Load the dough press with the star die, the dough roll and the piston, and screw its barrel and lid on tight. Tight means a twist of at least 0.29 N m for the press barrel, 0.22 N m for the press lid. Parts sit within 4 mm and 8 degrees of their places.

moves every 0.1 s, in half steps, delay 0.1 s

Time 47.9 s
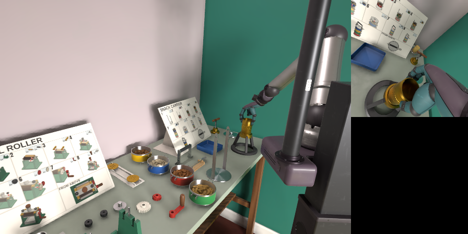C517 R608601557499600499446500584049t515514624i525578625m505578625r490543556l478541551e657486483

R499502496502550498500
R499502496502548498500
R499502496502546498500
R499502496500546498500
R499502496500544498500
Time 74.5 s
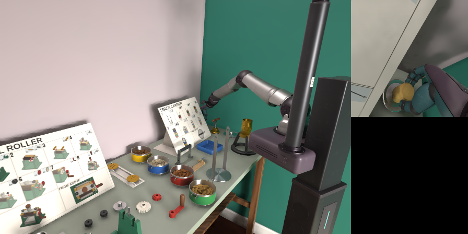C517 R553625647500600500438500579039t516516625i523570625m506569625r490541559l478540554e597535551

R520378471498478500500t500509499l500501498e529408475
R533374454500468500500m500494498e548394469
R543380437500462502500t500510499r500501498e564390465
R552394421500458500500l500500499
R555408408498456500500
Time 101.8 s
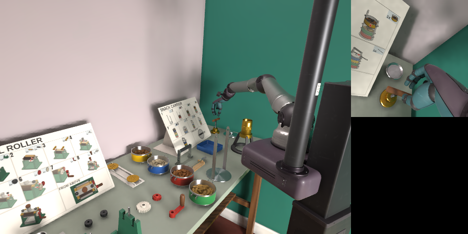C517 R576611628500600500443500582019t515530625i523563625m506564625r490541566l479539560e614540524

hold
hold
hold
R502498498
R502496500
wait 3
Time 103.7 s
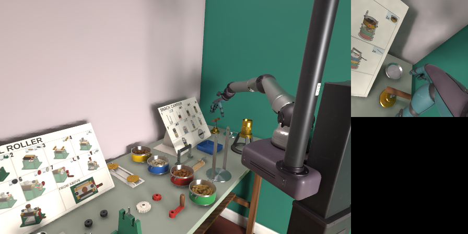C517 R576610629500600500443500582096t515488623i521604625m504606626r488604622l472600604e614540524

hold
hold
hold
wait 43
R499512494t500517502i500488501m500488500r500488500l500490505
R496526491
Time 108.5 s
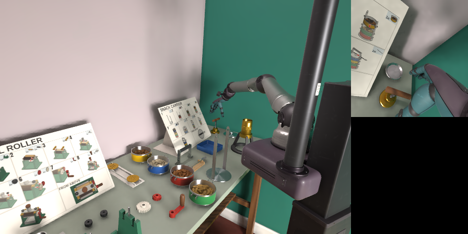C517 R576610629500600500443500582096t515488623i521604625m504606625r488607622l472602603e614540524

R495544489t500515501i500488500m500489500r500489500l500490505
R496560491t500504500m500494500r500495500l500499501
R499580494t500506500i499498500r500494500l500498501
R501596496t500502500i500497500m500496500r500496500l500497501
R501598496i500497500m500495500r500496500
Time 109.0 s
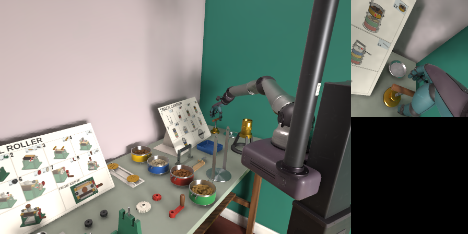C517 R575621627500600500443500582069t515507625i521590626m504592626r488591622l472592608e614546525

R501590496t500501500i500499500m500499500r500497500
R502568498500500500500t501515499i500493500m500496500
R502548500t500498500i499500500m500499500
R502526500t500508499i500494499m500495499
Rt499492500i500503500m500499500
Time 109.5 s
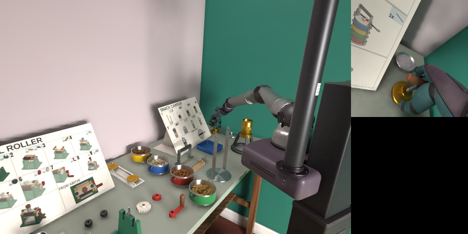C517 R576637627500600500443500582058t515513625i521585626m504587626r488588622l472589609e613555526

hold
Rt500493500i500503500
Rm500501500
hold
Rt500504500i500495500m500495500r500495500l500496500
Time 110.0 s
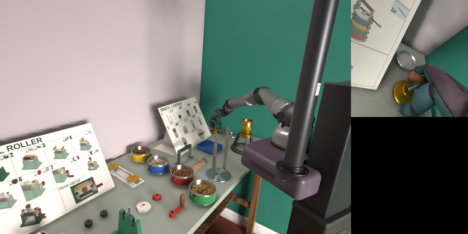C517 R576638627500600500443500582064t515507625i521586625m504587625r488588622l472589609e613556526

Rm500495500
Ri500495500m500495500l500496500
Rt500504500i500495500m500495500r500495500l500496500
Rt500504500i500495500m500495500r500495500l500496500
Ri500495500m500495500r500495500l500496500
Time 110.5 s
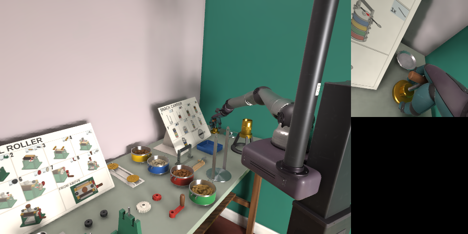C517 R576638627500600500443500582051t515513625i521579625m504579625r488580622l472582610e613556526

Rt500504500i500495500m500495500r500495500l500496500
Rt500504500i500495500m500495500r500495500l500496500
Rt500504500i500495500m500495500r500495500l500496500
Rt500505500i500495500m500495500r500495500l500496500
Rt500505500i500495500m500495500r500495500l500496500
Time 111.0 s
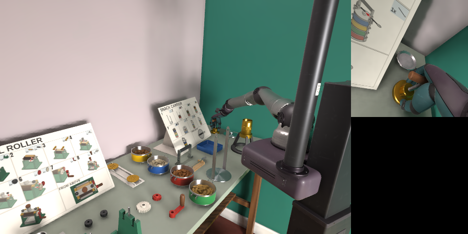C517 R576638627500600500443500582040t515518625i521572625m504572625r488573622l472576609e613556526

Rt500505500i501500500m500498500r500495500l500496500
Rt500505500i500501500m500500499r500494500l500496500
Rt500505500i500502500m500501500r500494500l501495500
Rt500506500r500494500l501495500
Rt500507498i500496499m500497499r500499500
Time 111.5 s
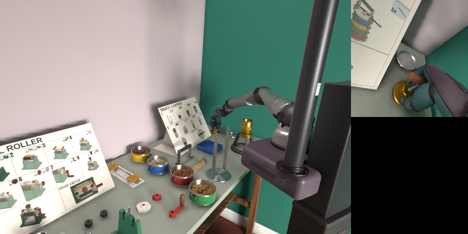C517 R576638627500600500443500582033t515524625i521572625m504571625r488565622l472570610e613556526

Rt501517495i500490498m500494498
Rt501519494i500489498
Rt502521493i499489497m500493498
Rt502522493i499488497
Rt502523493i499486497m500491498l500499500
hold
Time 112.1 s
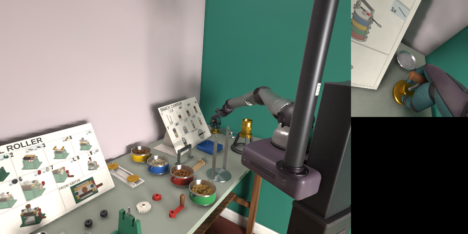C517 R576638627500600500443500582028t515527624i521570625m504570625r488565622l473567610e613556526

Rt502524492
Rt502525491i500486496
R502498498t502526491i500485496m501491497
R502486498
R505470493500498500500t502527491m501490497
R509444484500488500500t502529489i499483495
R516426472500474500500t503531487i498482494m500489496
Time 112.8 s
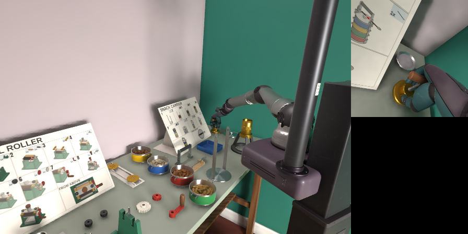C517 R576635627500600500443500582028t515527624i522570625m504570626r488565622l473566610e614554526

R519414459500454500500t503531488e565452488
R523412448500434500500e567468487
R527414439498420502500e557482487
R532418431498412502500e543488488
R533422427498408502500
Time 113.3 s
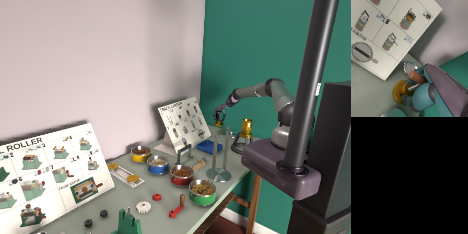C517 R581618617500600500415500553027t515527624i520570625m504570626r488565622l473566610e626545523

R534426423500408500500
R534428423500408500500
R535430420498408500500
R539432419498408500500
R539436418498406500500
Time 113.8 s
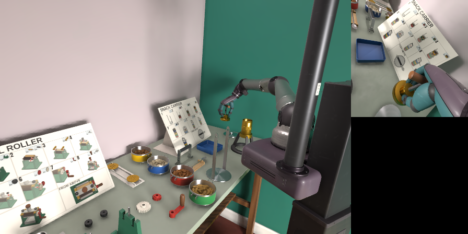C517 R589602600500600501402500483027t515527624i520570625m504570625r488565622l473566610e629542522

R542440415498406500500
R542444413498406500500
R542448413498408498500
R542450413498408498500
R540450411498408498500
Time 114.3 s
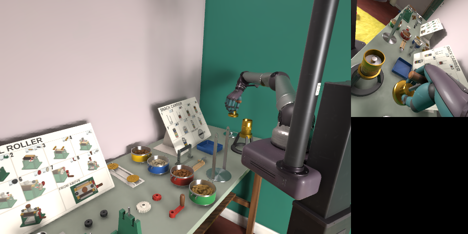C517 R597590583500600501434501425027t515527624i520570625m504570625r488565622l473566610e629534520

R539452409498408498500
R537458408498412498500e519418459
R537468408498420498500t502530489m501488496e522418454
R538482412498436500500e530426450
R537496420498454500500
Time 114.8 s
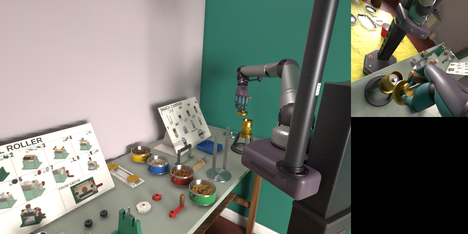C517 R604583567500600501484501401027t515527624i520570625m504570626r488565622l473566610e633521513

R528512442498472500500
R516520464
R507520484
hold
hold
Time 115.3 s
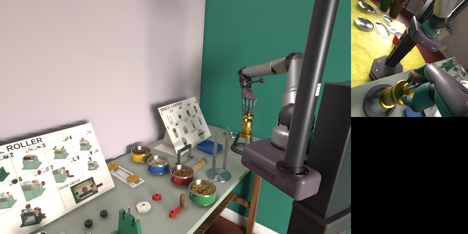C517 R609585557500600500501500400027t515527624i520570625m504570626r488565622l473566610e638513507

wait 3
R499502496
R499504496
hold
R502504498
hold
hold
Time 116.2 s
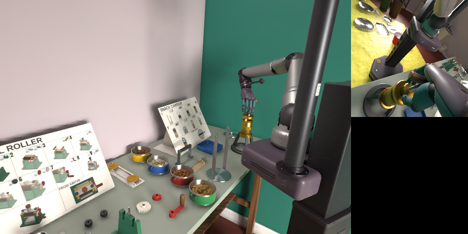C517 R609585557500600500501500400027t515527624i520570625m504570626r488565622l473566610e639513507

hold
R500508498t501530489
R500514500
R500520500
R500520500
R500518500i500482495l500498499
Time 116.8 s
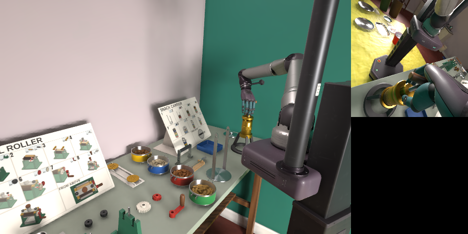C517 R609588557500600500501500400027t515527624i520569625m504570626r488565622l473566610e639514508

R500516500500502498500
R500512498500516498500
R500506498500534500500m501487495l499501500
R502506498500558500500
R501506496500582500500
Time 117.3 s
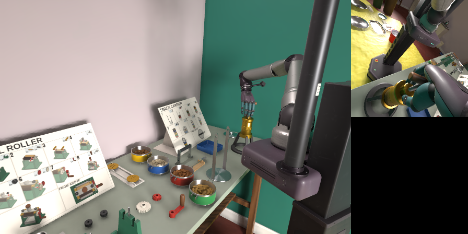C517 R609589557500600500485500401027t514527624i522570625m504571625r488565622l472565609e640515507

R501506496500604500500
R501506494500622500500t503530489l501499500
R499506494500632500500
R499506494500638500500
R497506497500640502500
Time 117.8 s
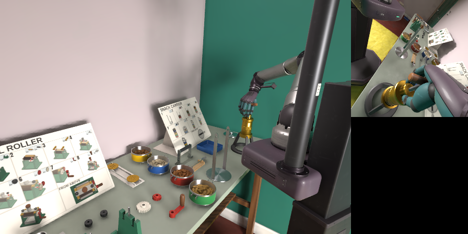C517 R609589556501600499416500446027t514527624i522569625m505570625r488565622l473565609e650507496

R497506497500640502500
R497506497502638500500
R496506499502638500500
R496506499502636500500
R496506499500636500500
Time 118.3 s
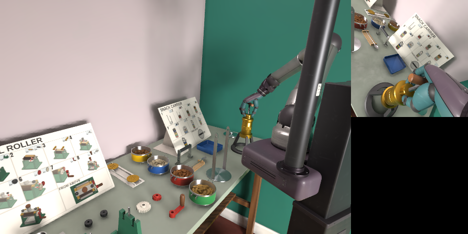C517 R608590556500600499409501542027t514527624i522568625m505570625r488565622l473565609e648490476

R496506499500626500500t504531488m500488496
R496508499502616500500
R498508500502600498500
R498506500502578498500e401470487
R498506500500560498500t506530489
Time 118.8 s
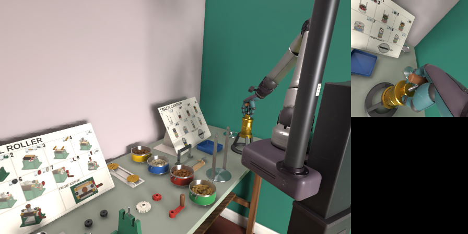C517 R608590556500600499468501595027t514527624i522569625m504570625r488565622l473565609e626478467

R498508500500548500500
R498508500500544500500
R498508498500544498500
R498508498500544498500e404500501
R498508498500544498500e402504499
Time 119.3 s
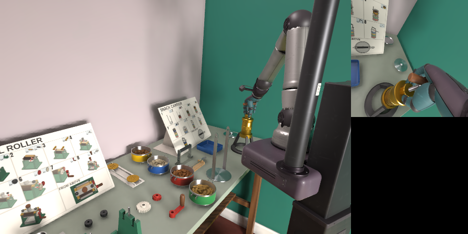C517 R608590556499600500503500600027t515527624i522569625m504570625r488565622l473565609e608476466

R498508500500544498500e402510501
R498506500500544498500e398516500
R498506500498546498500e402520499
R498506498498546498500e408522500
R498508500498556498500e398532502
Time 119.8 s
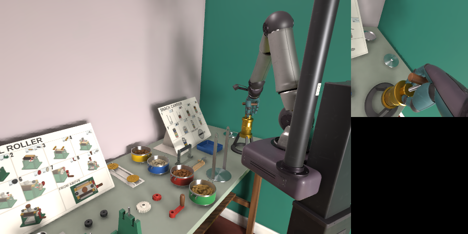C517 R607590557499600500535501594027t515527624i522569625m504570625r488565622l473565609e589479466

R498508500499578496500e372550506
R500506500499600496500e360568515
R500506502499620496500
R500506502499630496500
R500506502497636497500
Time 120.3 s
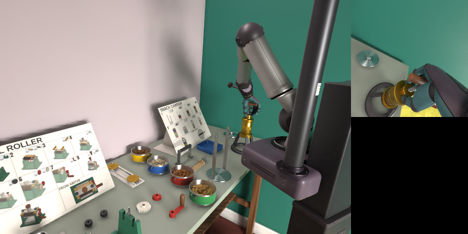C517 R608590557499600501588501548027t515527624i522569625m504570625r488565622l473565609e563492469

R500506502498636498500
R502506502498636498500
R502506500498636498500
R502506500498636500500
R504506499498636500500
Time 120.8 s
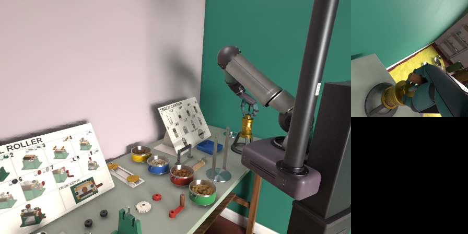C517 R608590558500600501588500452027t515527624i522569625m504570625r488565622l473565609e556512488

R503506497498636500500
R503506497496634501500
R502506498497622503500
R502506498497608503500
R502506498498584502500
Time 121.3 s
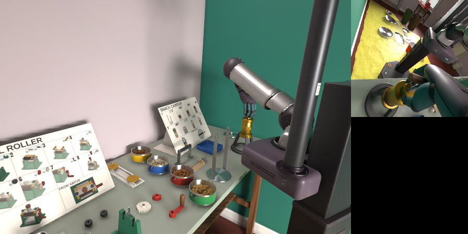C517 R609590557501600500514500401027t515527624i522569625m504570625r488565622l473565609e569521505

R502506498498562502500
R500504498498536502500
hold
hold
R500504500500502500500
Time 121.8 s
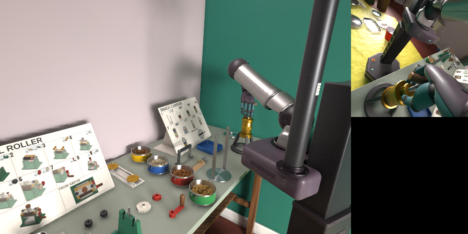C517 R609590557500600500486500401027t516527624i522569625m504570625r488565622l473565609e573522508

hold
R500504500500500500500
Rt504528489m501489496
R500506500t502514496i499492498m500494498
Rt500499500i500501500m499500500
R500504498t500497500i500502500m500502500r500503500l500503500
Rt500496500i500504500m500504500r500505500l500504500
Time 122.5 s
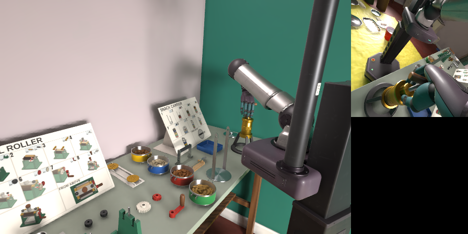C517 R609590557500600500485500401030t516526624i522571625m503571625r488565622l473565609e573522508

R500502498t500487500i500511500m501511500r500511500l499513501
R500500498t499479500i499519500m500518500r500516500l499522500
R502490498t499484500i499513500m500512500l500519500
R502478498i499506500r500512500
R502458498t500499500e522460487
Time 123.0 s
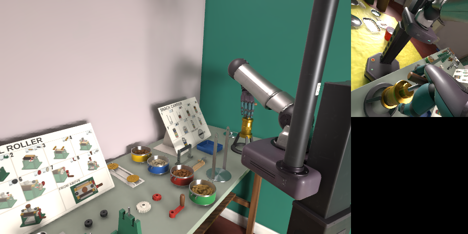C517 R609588557500600500486500401066t515506624i521588626m504588625r488583622l472588609e573521508

R499440496i500499500m500499500l500501500e543434480
R499424496500494500500e565412471
R499416496500482500500e585406467
R498420500500460500500e576418465
R498432502500436500500e541440464
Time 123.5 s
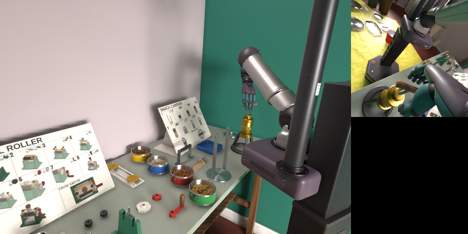C517 R609574557500600499495499400065t515507624i521587626m504587625r488587622l472589609e586505502

R498454502502406500500e499456459
R498480502500380500500
R496496501500362500500
R498502498500354500500
R498504498500350500500
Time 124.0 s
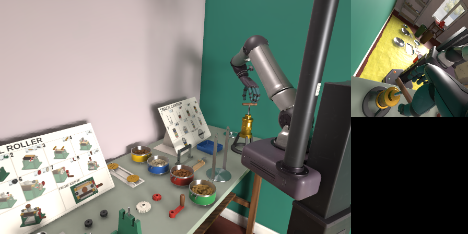C517 R608567558500600500562500422065t515507624i521587626m504587625r488587622l472589609e585497494

R497504497500348498500
R497504497500348498500
R497504495500350498500
R499506494500350500500
R500506492500350500500
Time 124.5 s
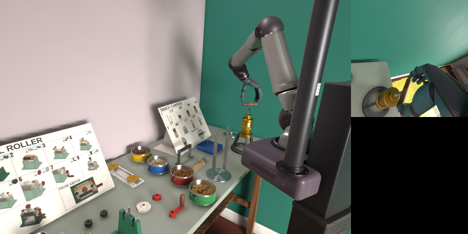C517 R608567558500600499598500520065t515507624i521587626m504587625r488587622l472589609e588482471

R502504491500362500500
R502504491502382500500
R503504493502400502500
R503506495502410502500
R506506499500420502500
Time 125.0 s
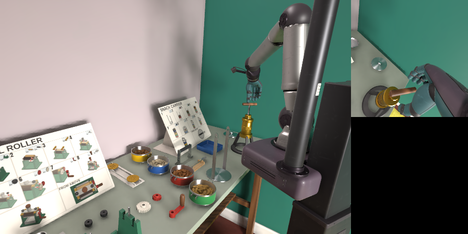C517 R607567556500600499544501590065t515507624i521587626m504587625r488587622l472589609e602474454

R506504499502428502500
R506504501500434502500
R506504499502434502500
R506504501500432500500
R504504499500426500500
